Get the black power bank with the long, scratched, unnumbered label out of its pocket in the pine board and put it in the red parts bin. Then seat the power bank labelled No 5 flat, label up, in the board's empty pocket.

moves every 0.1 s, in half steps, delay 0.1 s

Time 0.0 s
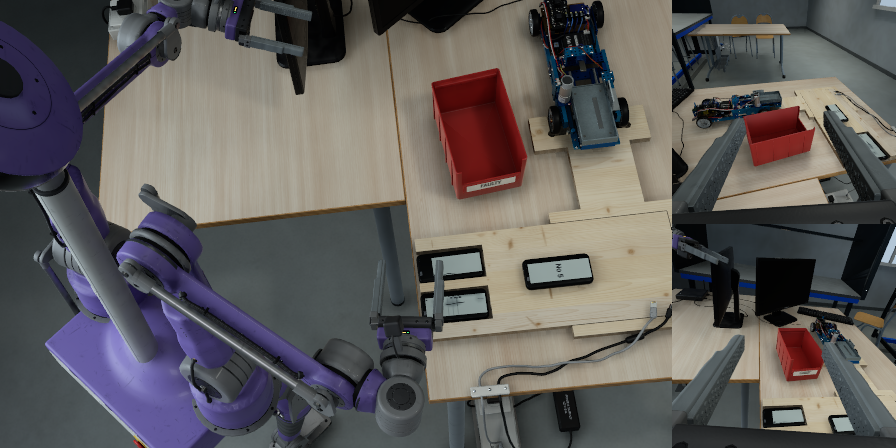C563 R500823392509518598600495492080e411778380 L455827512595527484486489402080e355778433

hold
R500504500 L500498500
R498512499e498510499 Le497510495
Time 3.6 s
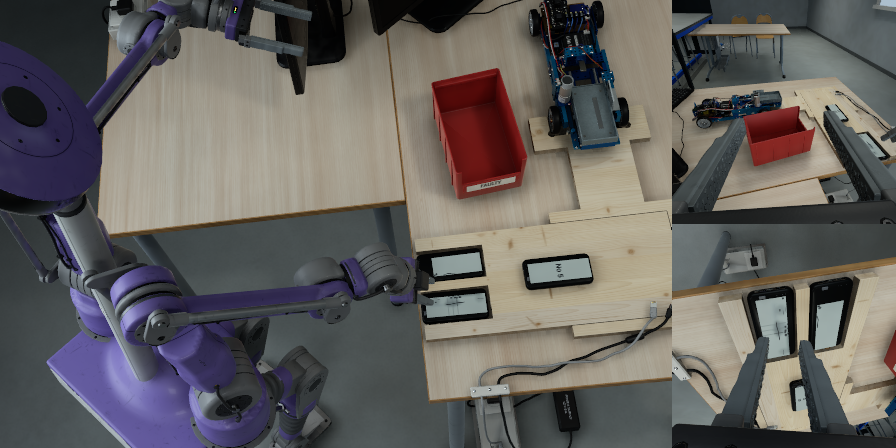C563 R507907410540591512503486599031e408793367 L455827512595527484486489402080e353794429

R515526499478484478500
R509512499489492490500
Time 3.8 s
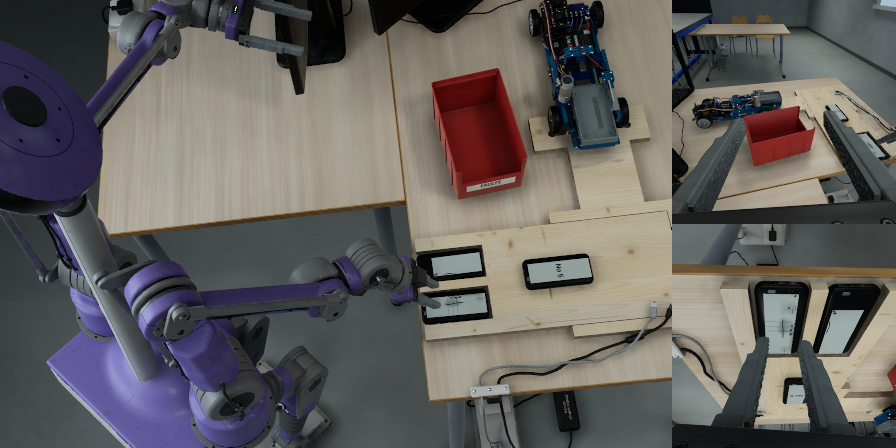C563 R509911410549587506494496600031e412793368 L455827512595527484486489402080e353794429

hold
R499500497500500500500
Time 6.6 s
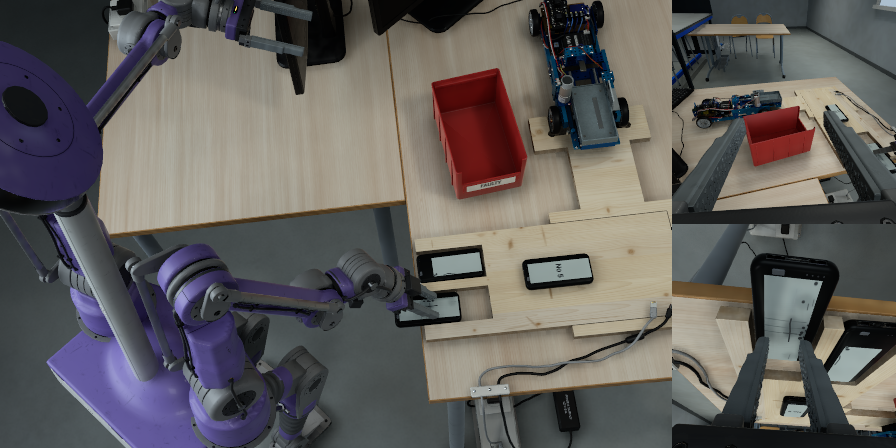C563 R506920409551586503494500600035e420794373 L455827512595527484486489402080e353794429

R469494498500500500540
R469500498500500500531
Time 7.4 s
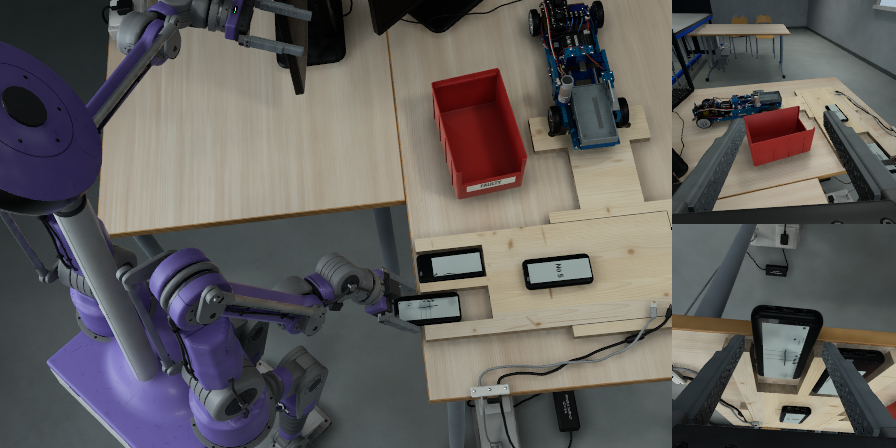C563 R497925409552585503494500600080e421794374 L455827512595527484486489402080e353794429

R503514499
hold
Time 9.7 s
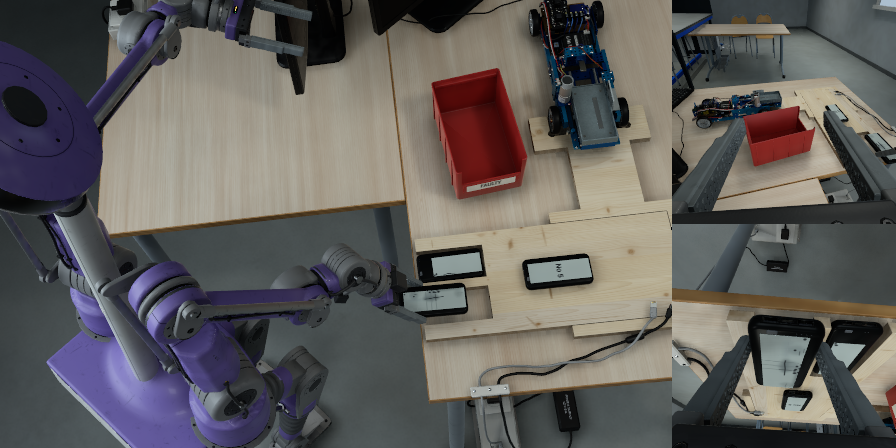C563 R501916409551586503495500600066e411793367 L455827512595527484486489402080e353794429

R501490509500494500500
R506480519500486500500
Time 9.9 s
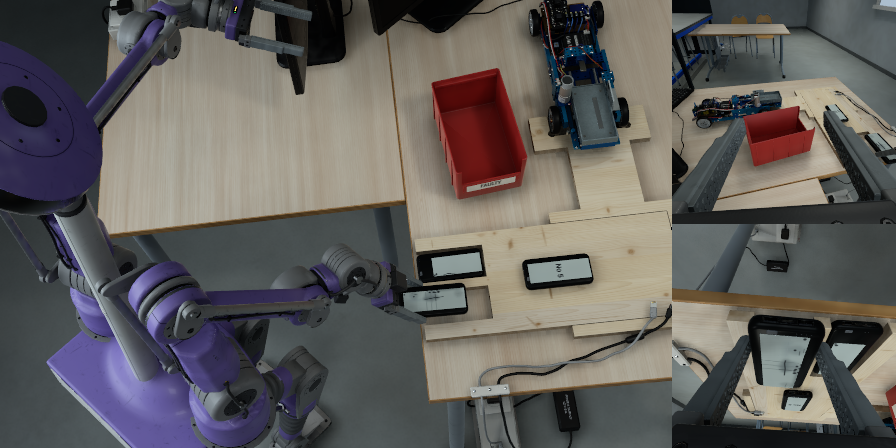C563 R501915410551586504493500600066e411793366 L455827512595527484486489402080e353794429

R512468533501478498500
R519456546501472498500
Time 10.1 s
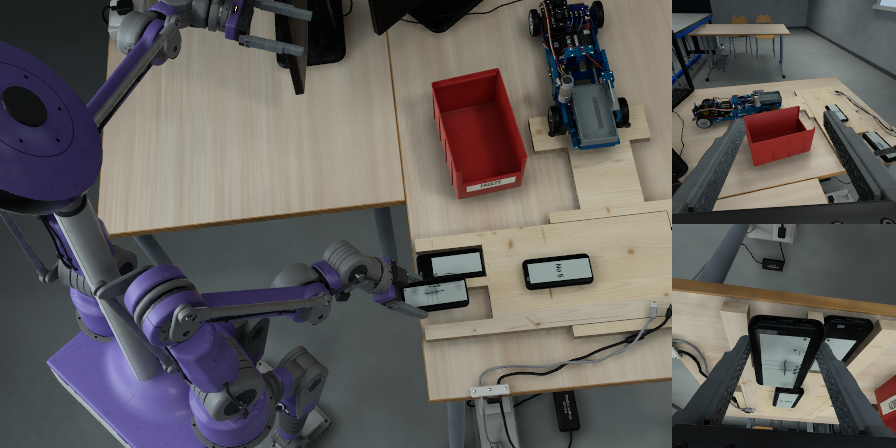C563 R502912413551586508485500599066e409793365 L455827512595527484486489402080e353794429

R521450553500468500500
R522446555501466498500
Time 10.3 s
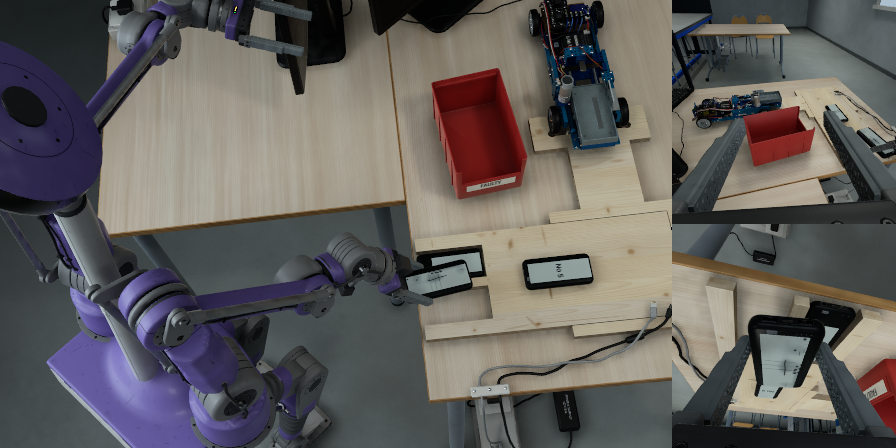C563 R504907419549586514473500596066e407793364 L455827512595527484486489402080e353794429

R523448558501464498500
R523450560501464498500
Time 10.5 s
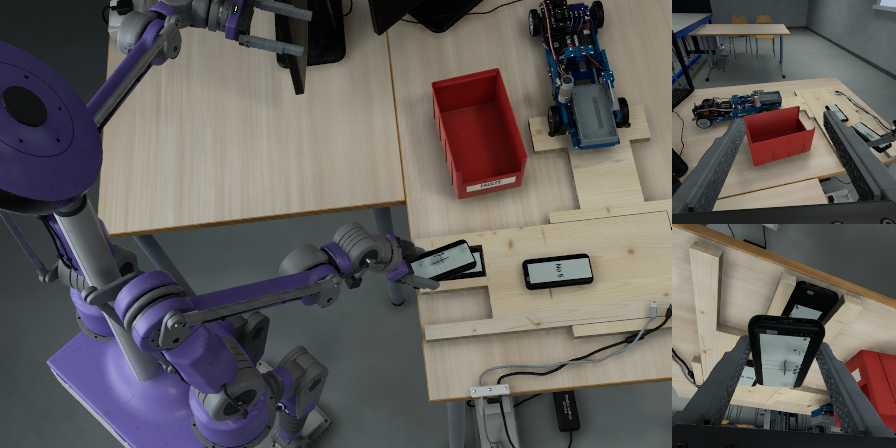C563 R507901425547586520460500592066e407793363 L455827512595527484486489402080e353794429

R525456561501464498500
R524462562500464500500
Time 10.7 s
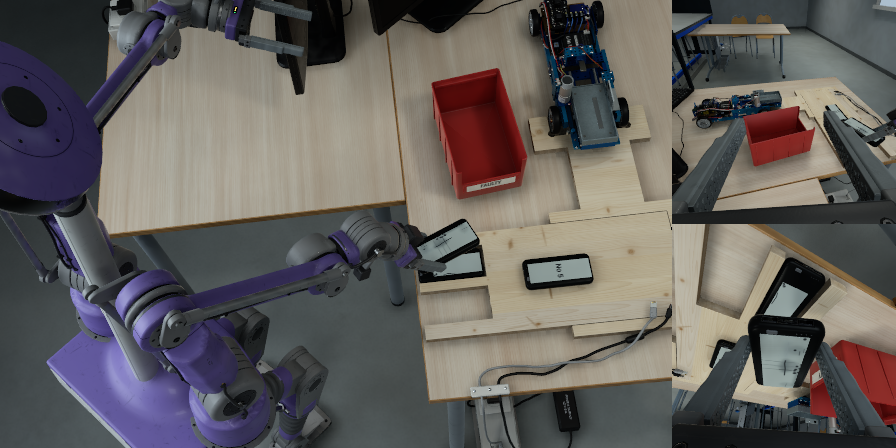C563 R509896432544586526448501585066e408793364 L455827512595527484486489402080e353794429

R523466564502464501500
R525472565503464499500
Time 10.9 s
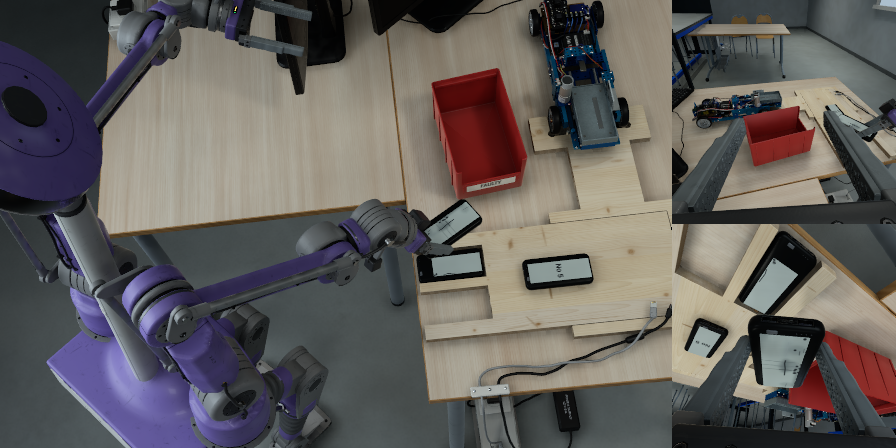C563 R512892439540586532437500577066e411793367 L455827512595527484486489402080e353794429

R527478567501466498500
R526484569500466500500
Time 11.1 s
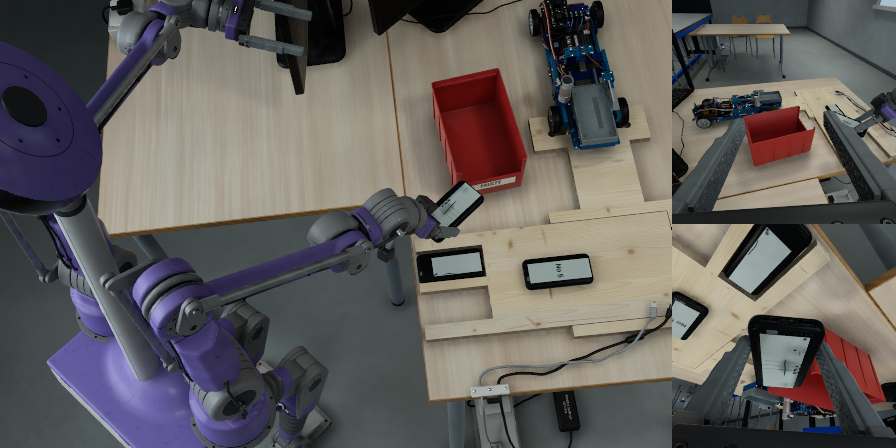C563 R515890446535586537427500568066e415794370 L455827512595527484486489402080e353794429

R525490571500464500500
R528494574501464498500
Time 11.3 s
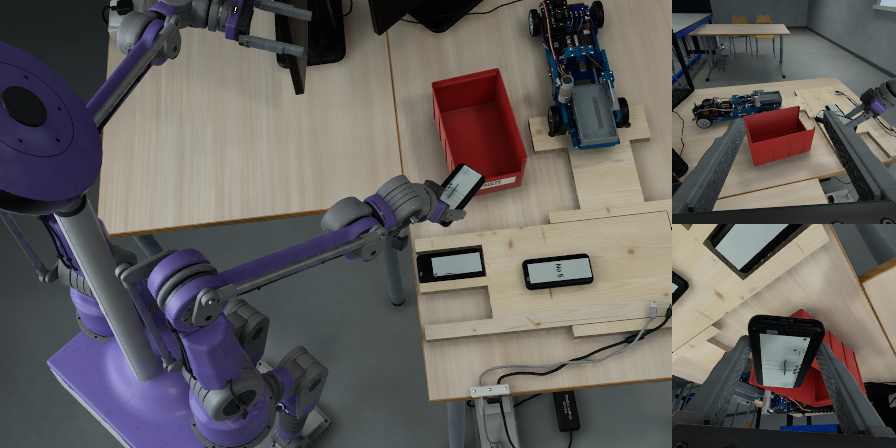C563 R517889454530586542418500558066e421794374 L455827512595527484486489402080e353794429

R528498574503464499500
R527498574502464501500
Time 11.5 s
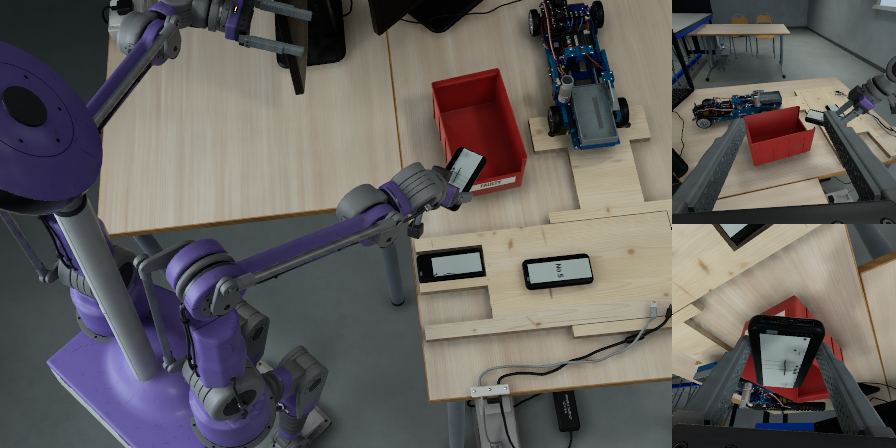C563 R520889463524586546411500546066e427796379 L455827512595527484486489402080e353794429

R527498574500464500500
R527498574501464498500
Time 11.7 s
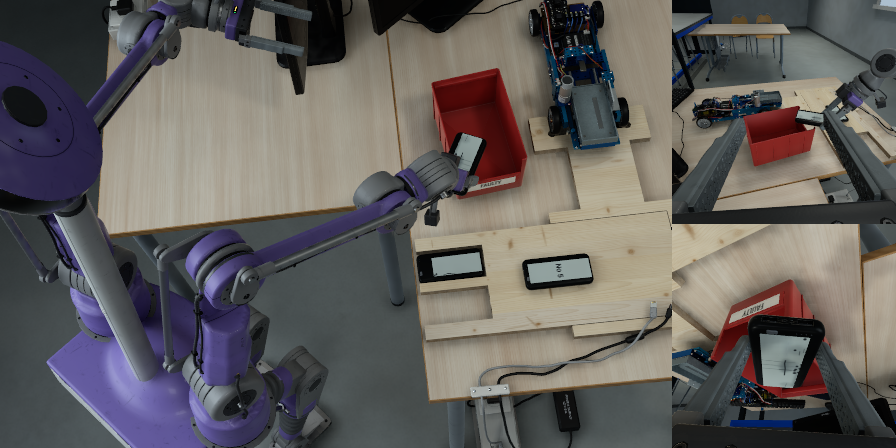C563 R523889471517586548406500533066e434799383 L455827512595527484486489402080e353794429

R527498572503466499500
R527498572502466501500
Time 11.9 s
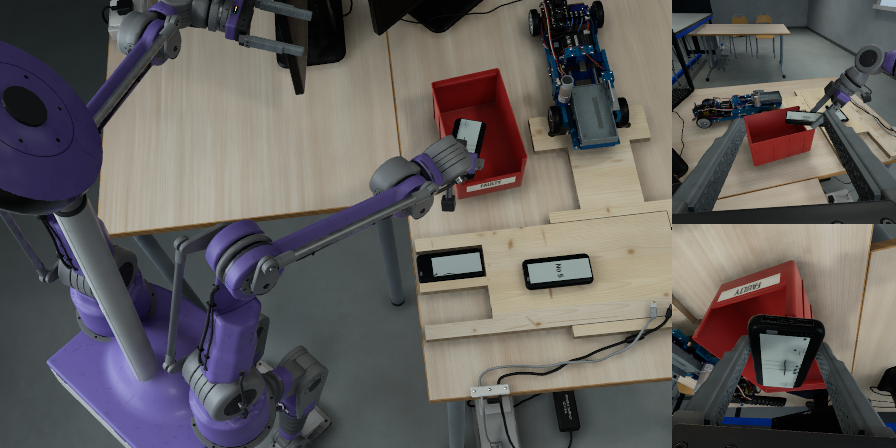C563 R526889479511586550402500520066e440803388 L455827512595527484486489402080e353794429

R527498572500464500500
R527500572501464498500
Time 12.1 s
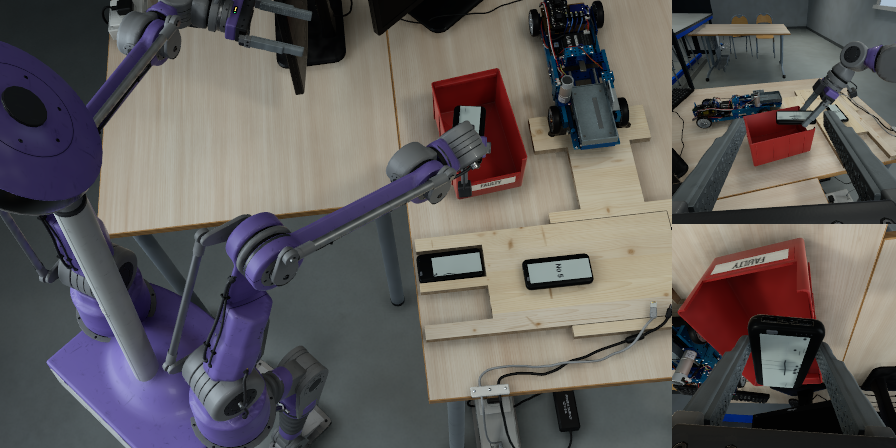C563 R529889487503586551400500506066e447808394 L455827512595527484486489402080e353794429

R527500567503468499500
R523498560502470501500
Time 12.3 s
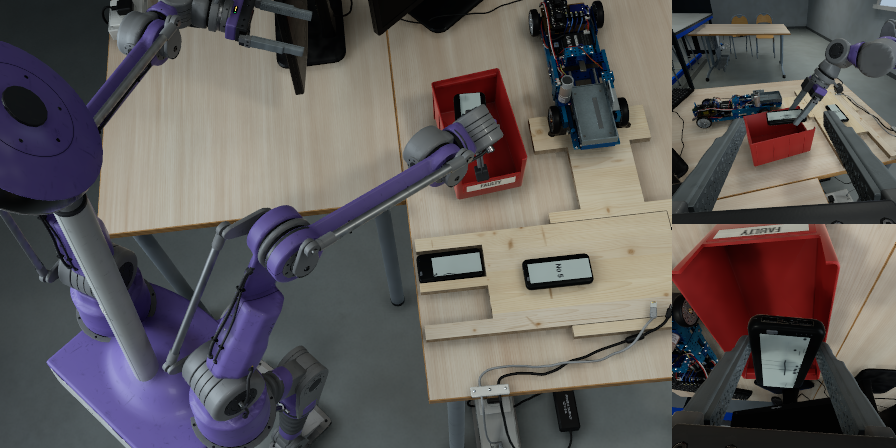C563 R532889494497586551400500494066e454814399 L455827512595527484486489402080e353794429

R517498545500478500500
R511498531501486498500
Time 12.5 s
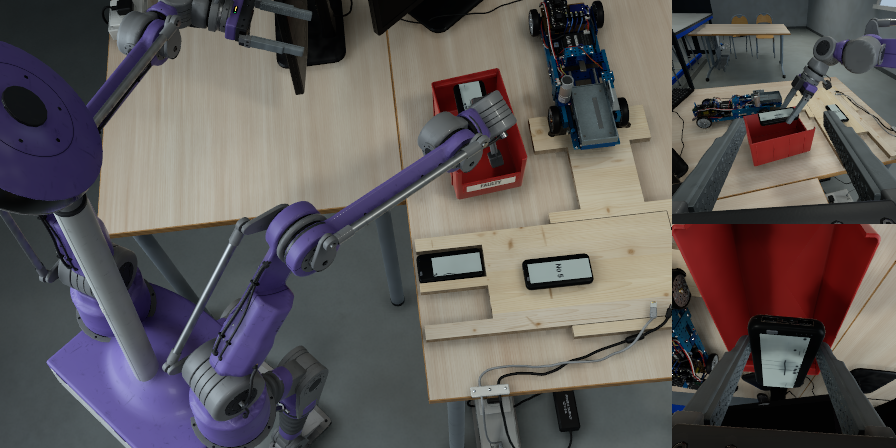C563 R534889500492586550401500484066e459821403 L455827512595527484486489402080e353794429

R506498514
R501498503502498501500
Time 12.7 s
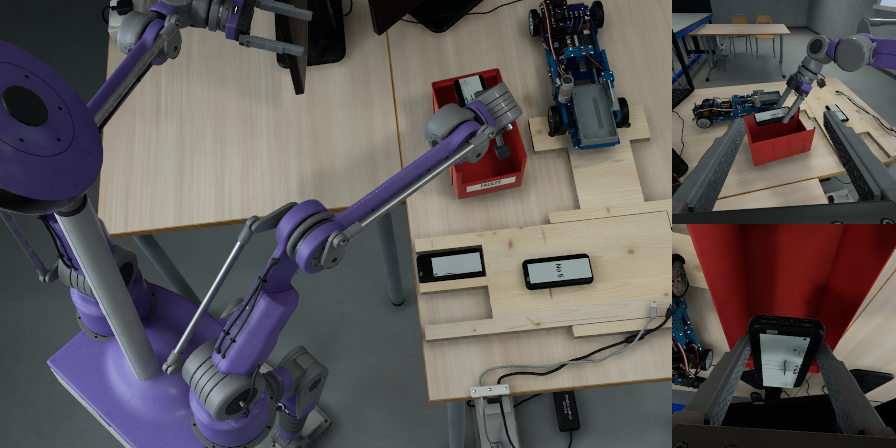C563 R535889502491586550402501481066e460823405 L455827512595527484486489402080e353794429

hold
hold
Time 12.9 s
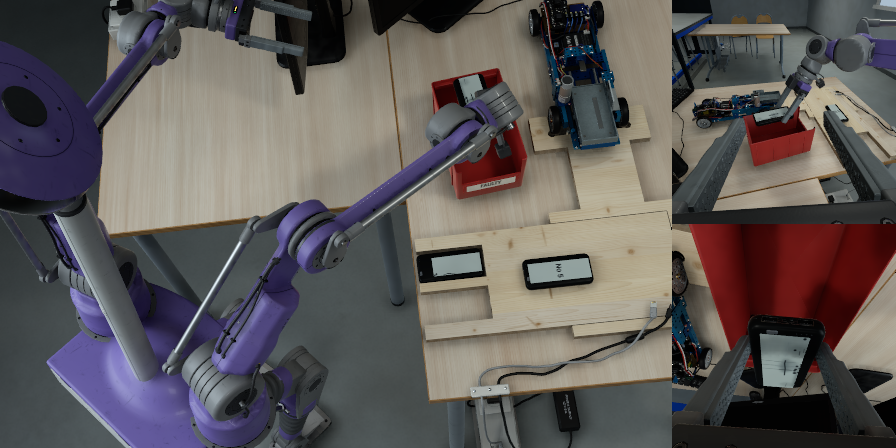C563 R535889502490586551402500481066e460823405 L455827512595527484486489402080e353794429

R500512500
R500530500
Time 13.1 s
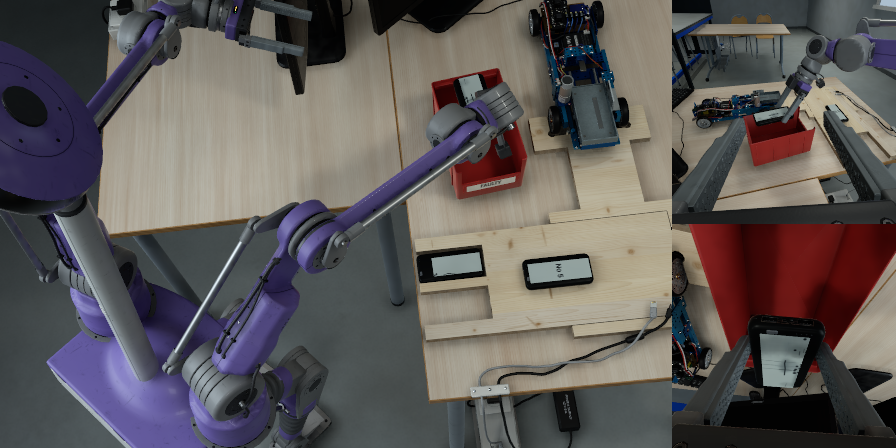C563 R535890502491586551402500481066e460823405 L455827512595527484486489402080e353794429

R500550500
R500566500498500499500
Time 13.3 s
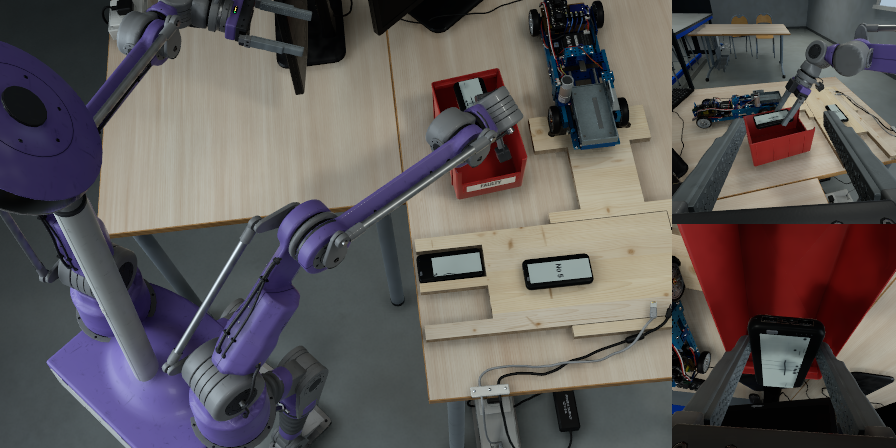C563 R535895502491586551402500481066e461824405 L455827512595527484486489402080e353794429

R500576500
R500578500498500499500
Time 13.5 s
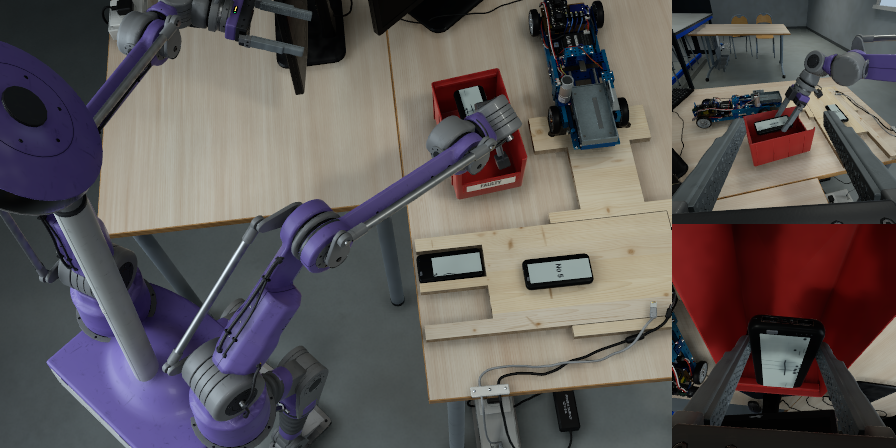C563 R535904502491586550402500481066e462826406 L455827512595527484486489402080e353794429

R501578498497500501500
R500576500497500501500
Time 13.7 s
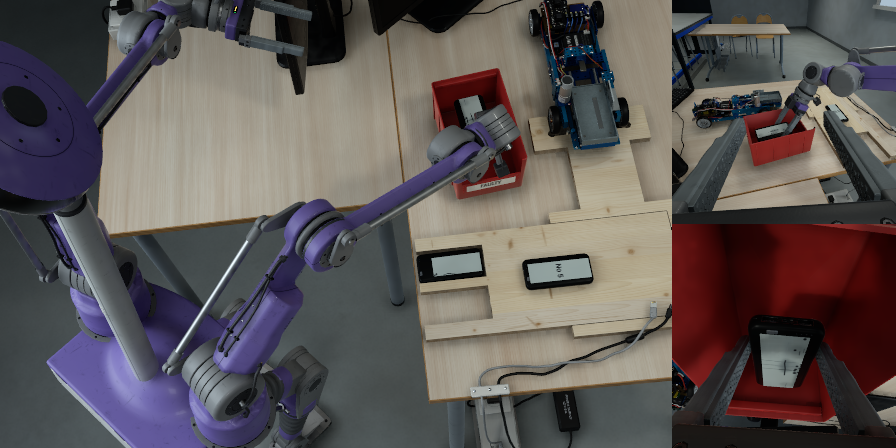C563 R535912502491587549402500481066e463829408 L455827512595527484486489402080e353794429

R500564500498500499500
R500548500
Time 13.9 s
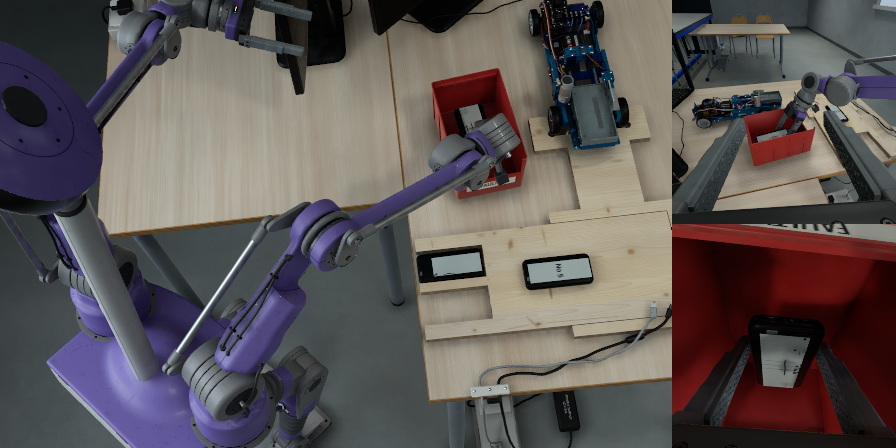C563 R535920502491587548402500481066e465831409 L455827512595527484486489402080e353794429

R500530500
R500520500
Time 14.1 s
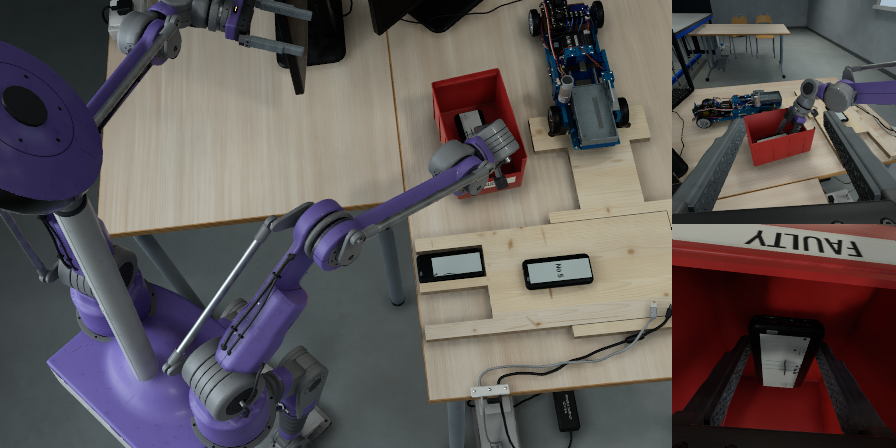C563 R535924502491587548402500481066e466833410 L455827512595527484486489402080e353794429

R500510500
R498506499498500499514
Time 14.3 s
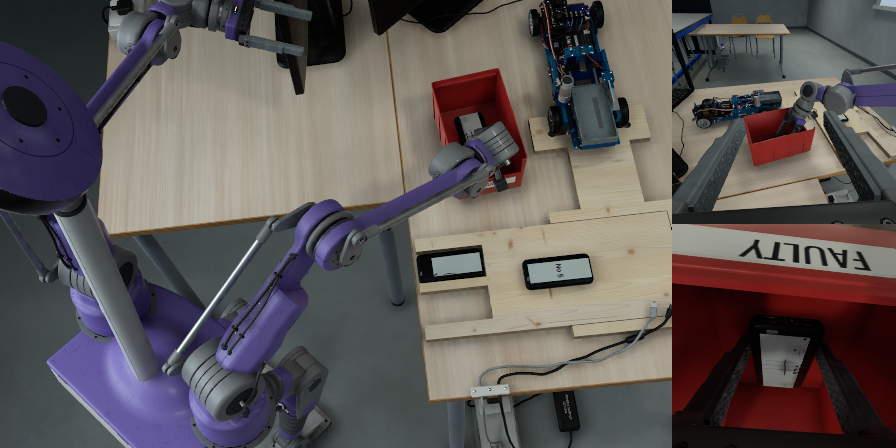C563 R535925502491587548402500481066e466834410 L455827512595527484486489402080e353794429

hold
R500500500500500500500
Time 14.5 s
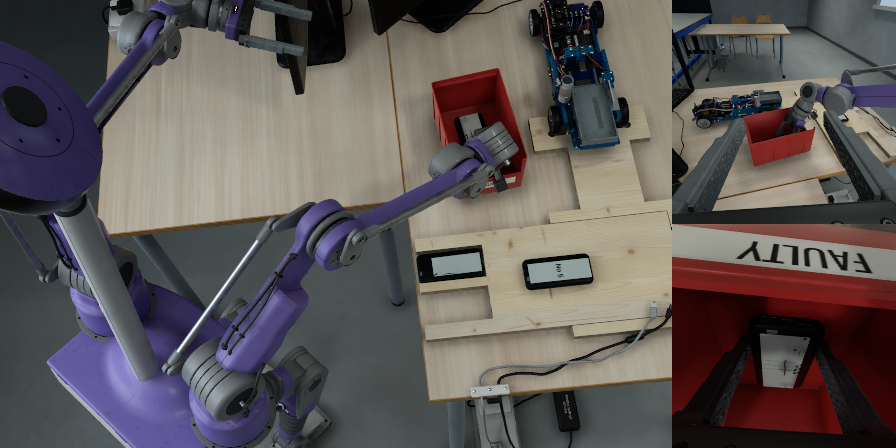C563 R535925502491587548402500481076e466834410 L455827512595527484486489402080e353794429

hold
hold
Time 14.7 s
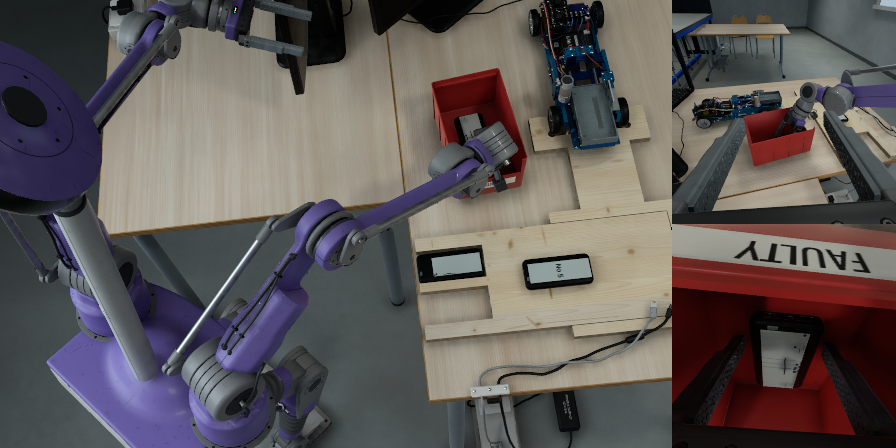C563 R535925502491587548402500481080e466834410 L455827512595527484486489402080e353794429

hold
R498484499
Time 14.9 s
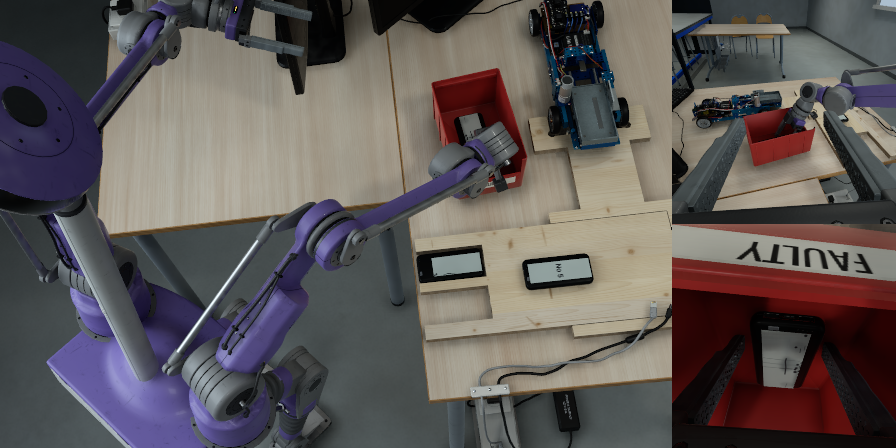C563 R535925502491587548402500481080e466834410 L455827512595527484486489402080e353794429

R500462500
R500434500502500501500
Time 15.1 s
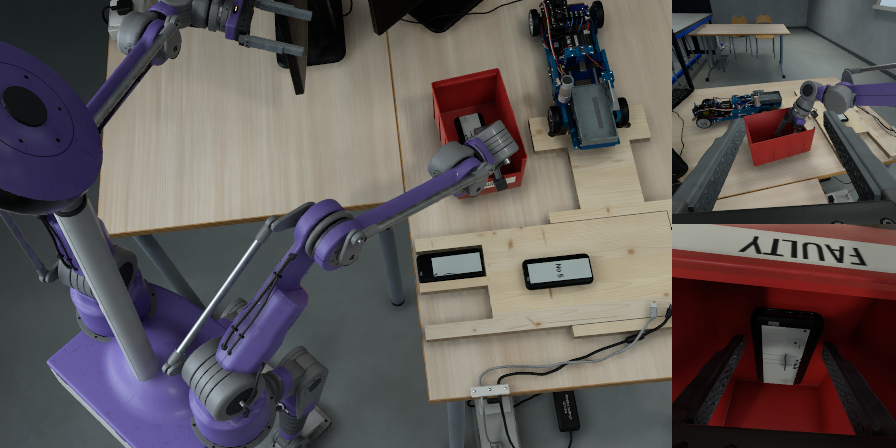C563 R535921502491587548402500481080e465832410 L455827512595527484486489402080e353794429

R500414500504502501500
R500408500504510499500
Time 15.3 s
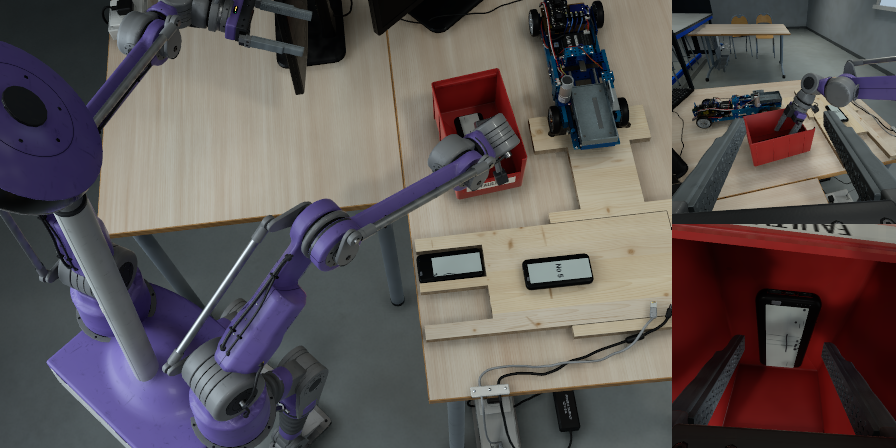C563 R535912502491587549402500482080e463829408 L455827512595527484486489402080e353794429

R503410499503518499500
R503424499503526499500
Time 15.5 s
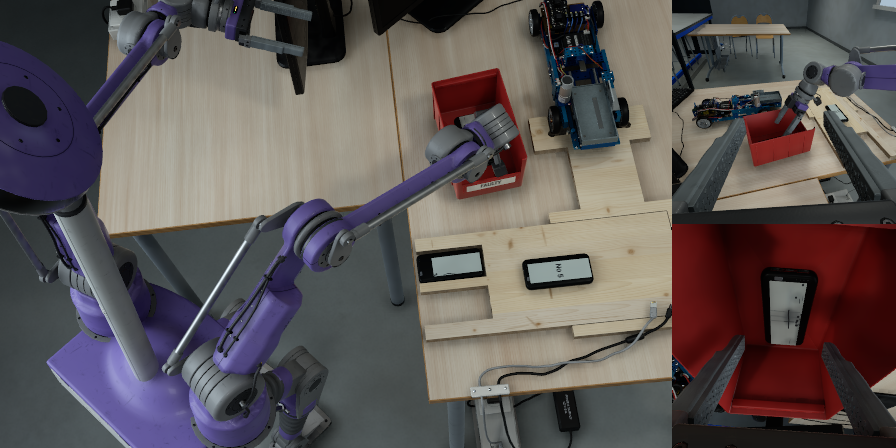C563 R535902501495586550401501488080e460824406 L455827512595527484486489402080e353794429

R506440496503534499500
R509456486503538499500
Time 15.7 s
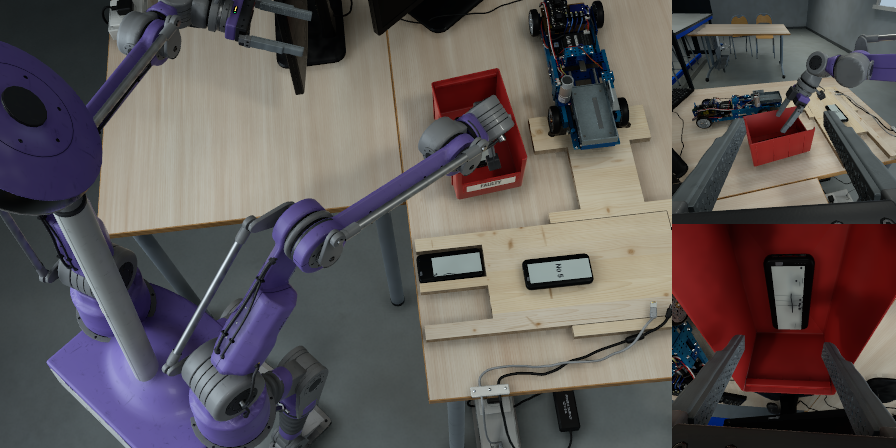C563 R536896501501586551400501501080e457819404 L455827512595527484486489402080e353794429

R511468474503538499500
R512478458503538499500
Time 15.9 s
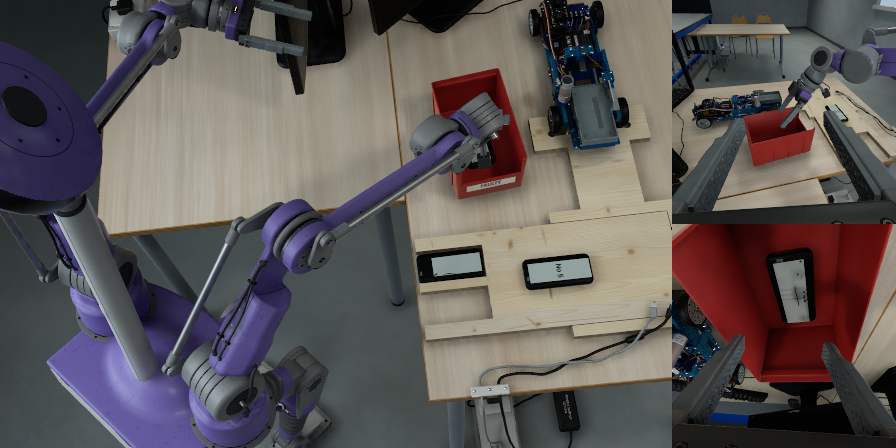C563 R537892498509585551401501515080e453815401 L455827512595527484486489402080e353794429

R514486444502538501500
R515492429500536500500
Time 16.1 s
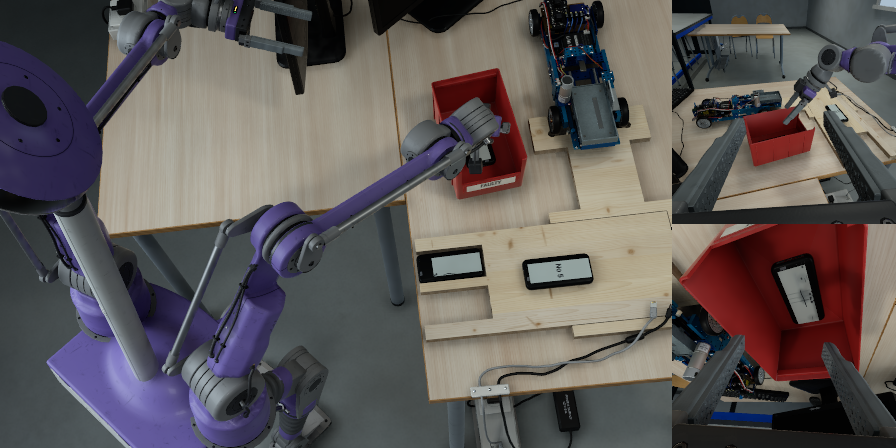C563 R538890492516585550404501530080e450811397 L455827512595527484486489402080e353794429

R518498420501536498500
R517504415501538498500
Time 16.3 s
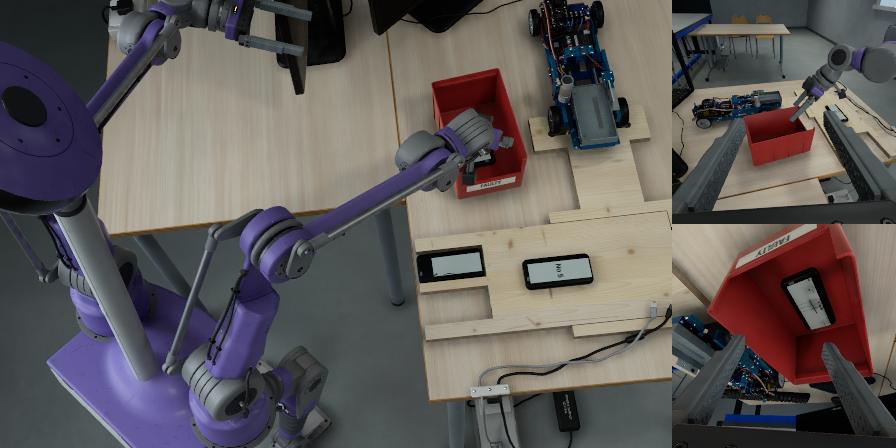C563 R540890484524585548409501542080e446807393 L455827512595527484486489402080e353794429

R516510417501538498500
R517512421501536498500
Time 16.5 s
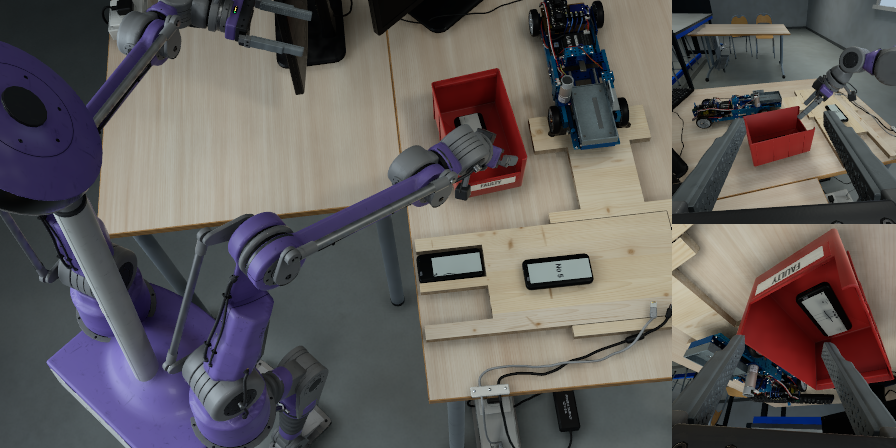C563 R542891475531584544417502555080e443804390 L455827512595527484486489402080e353794429

R518514426500536500500
R519518428500538500500
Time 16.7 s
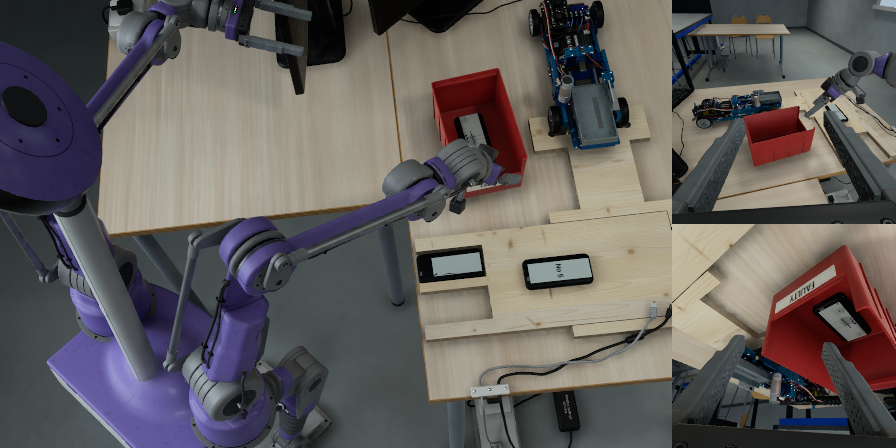C563 R544892466537584540425501566080e441803387 L455827512595527484486489402080e353794429

R517520428501538498500
R517522428501538498500
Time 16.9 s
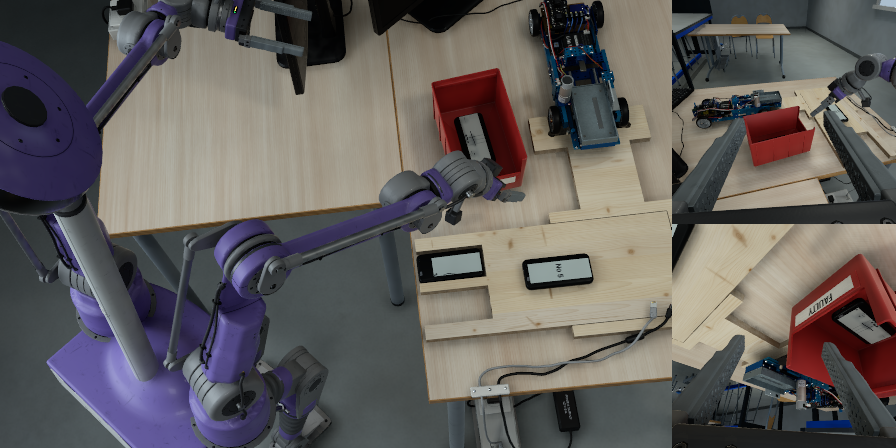C563 R546895458543584535435501576080e439801386 L455827512595527484486489402080e353794429

R519526428503538499500
R519530428502536501500
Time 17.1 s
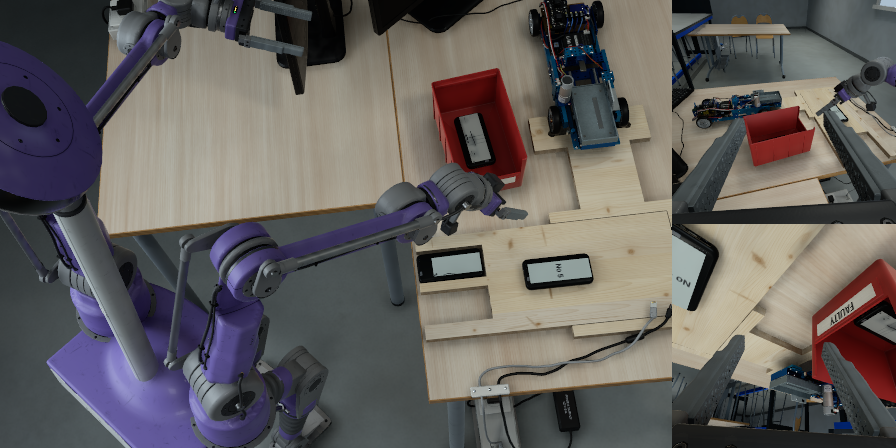C563 R548897451548583529447501585080e439801385 L455827512595527484486489402080e353794429

R519532428500536500500
R519534428500538500500
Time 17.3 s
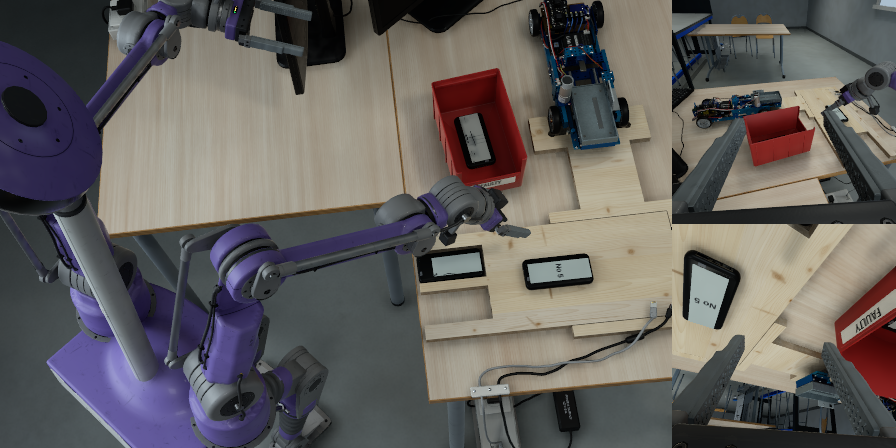C563 R550901443551583523459500591080e439801384 L455827512595527484486489402080e353794429

R518536430501538498500
R520534433501536498500
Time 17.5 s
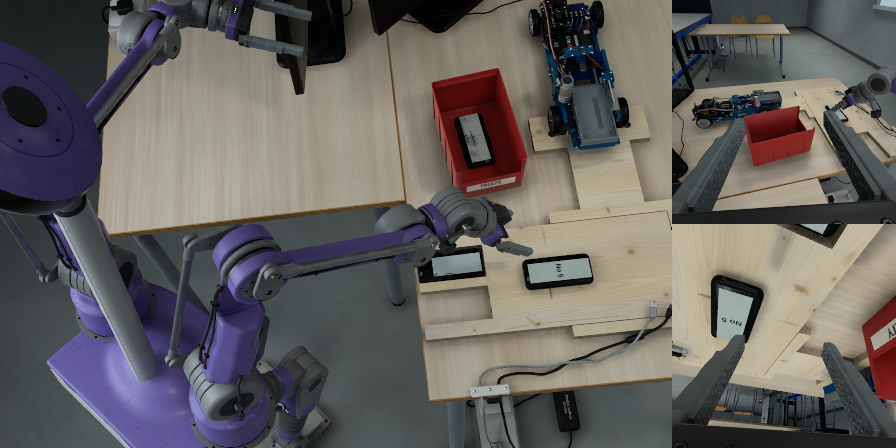C563 R552905435554583516472500596080e441801384 L455827512595527484486489402080e353794429

R518532438500532500500
R512526456500524500500
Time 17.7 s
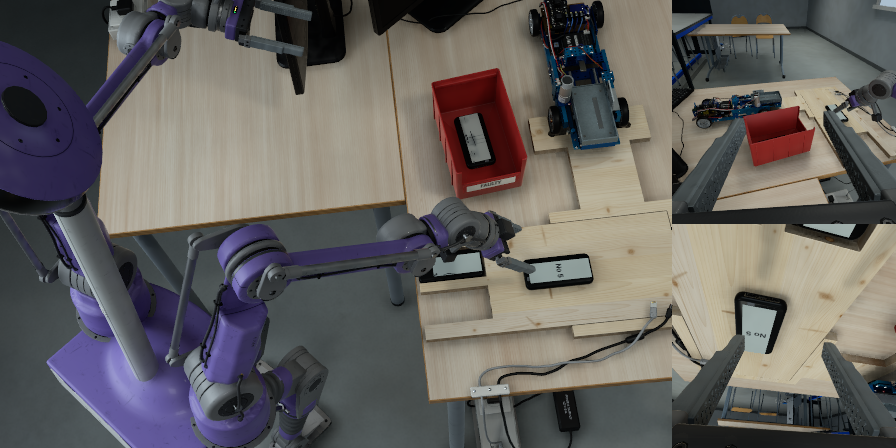C563 R554908428556582509484500599080e442802385 L455827512595527484486489402080e353794429

R507516471500516500500
R502508486500508500500
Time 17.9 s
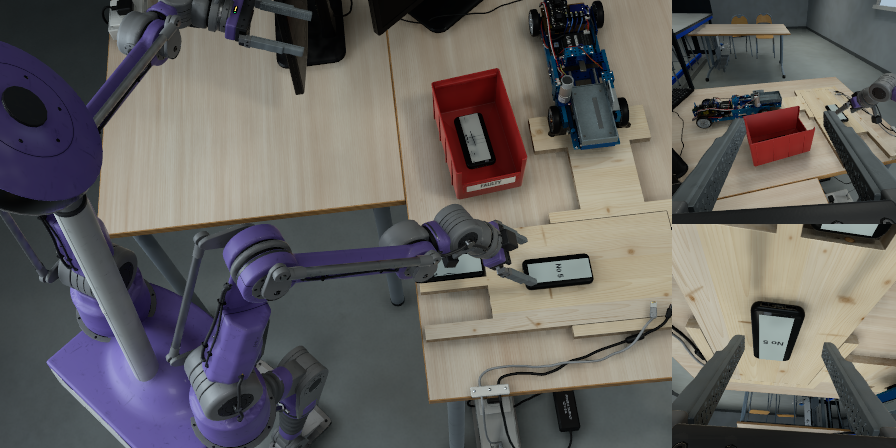C563 R555910425557582506491499600080e444803385 L455827512595527484486489402080e353794429

R501502496
hold
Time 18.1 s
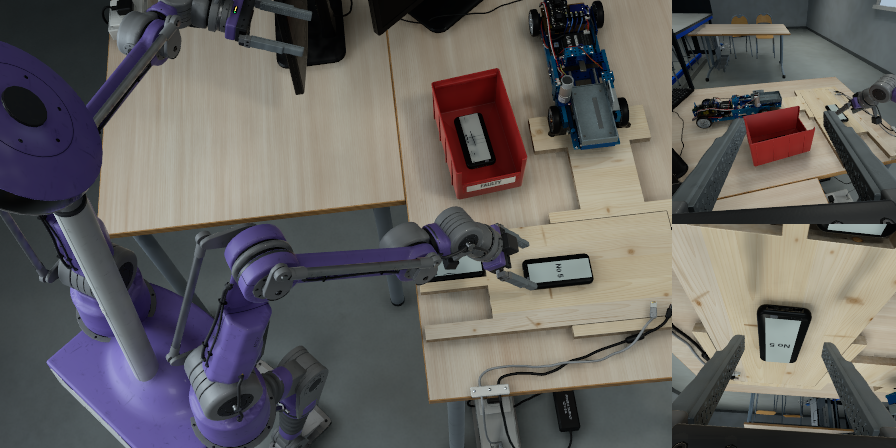C563 R555910424557582505492499600080e444803385 L455827512595527484486489402080e353794429

hold
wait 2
R511510499500502500500
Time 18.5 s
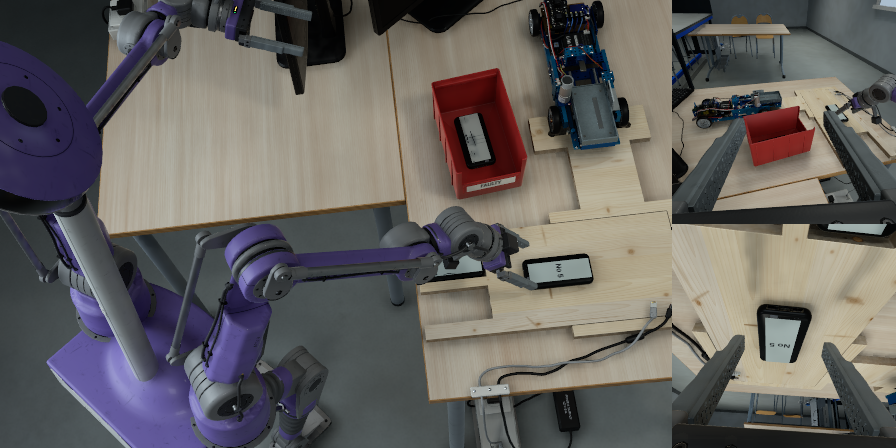C563 R555910424557582505492499600080e444803385 L455827512595527484486489402080e353794429

R523522499
R529530501
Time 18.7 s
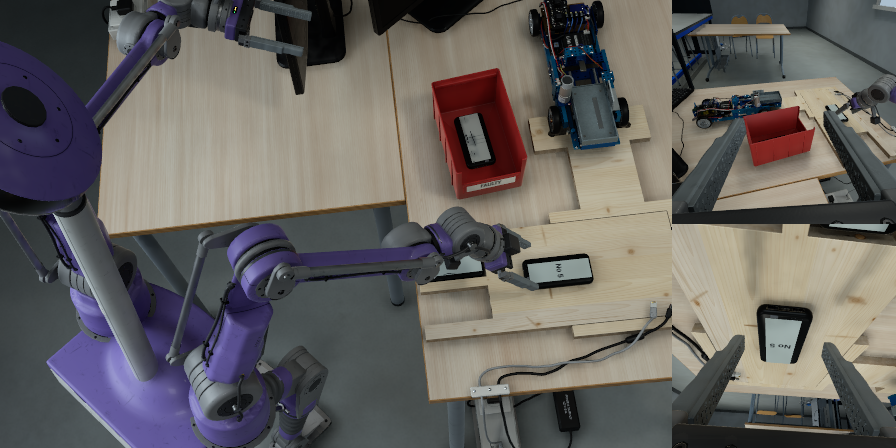C563 R558913424557582505493499600080e447805386 L455827512595527484486489402080e353794429

R527532500
R519528500
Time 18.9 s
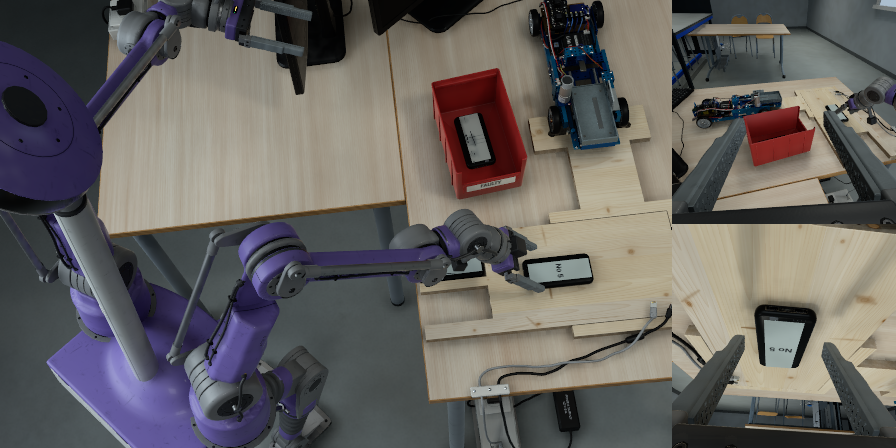C563 R561916424557582505493499600080e450807388 L455827512595527484486489402080e353794429

R513524500
R508522501
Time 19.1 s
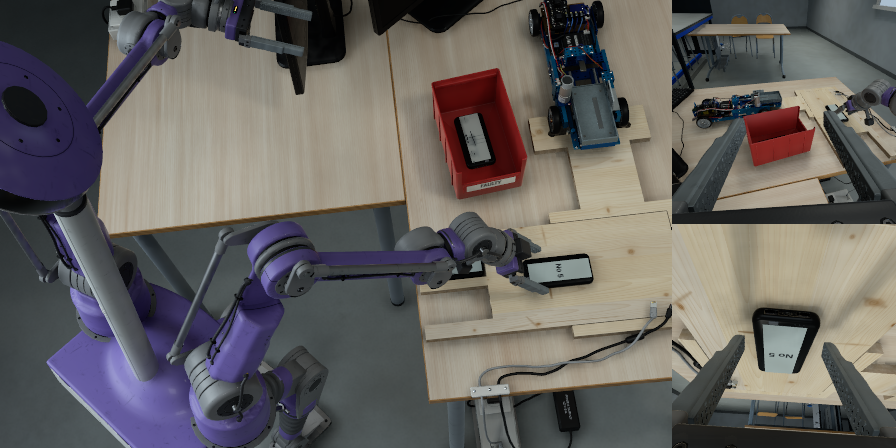C563 R562919424557582505493499600080e452809388 L455827512595527484486489402080e353794429

R506520500
R504512499
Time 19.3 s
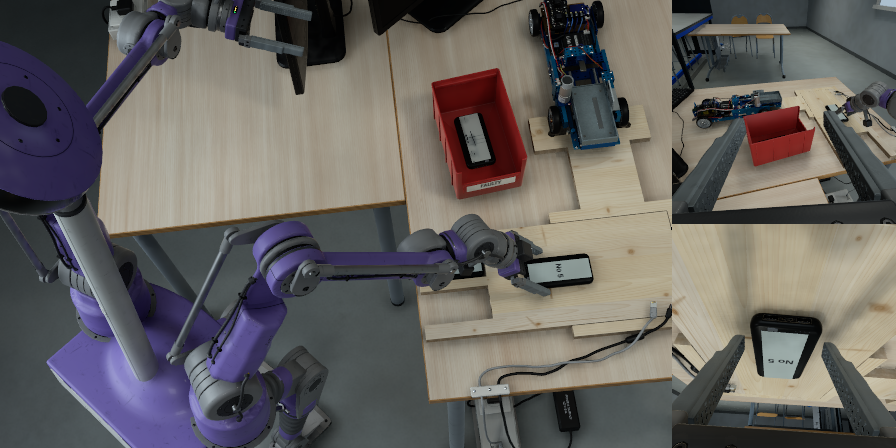C563 R563921425557582505493499600080e454810389 L455827512595527484486489402080e353794429

R500504500
hold
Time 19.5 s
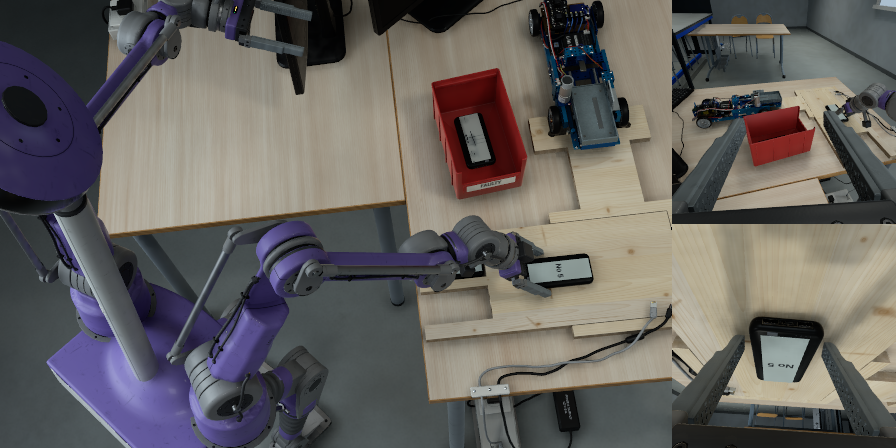C563 R563922425557582505493499600080e454810389 L455827512595527484486489402080e353794429

hold
R500500500500500500475
hold
